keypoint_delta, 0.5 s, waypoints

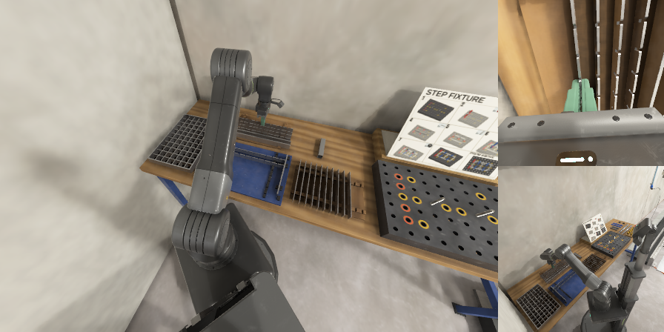R 81 640 765, 0 100 -1, -32 0 -95, 2. Base. Head -32 54. Camera 659, 0 81 58, 100 0 0

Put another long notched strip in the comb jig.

R499455495498501496501501505 B500500500
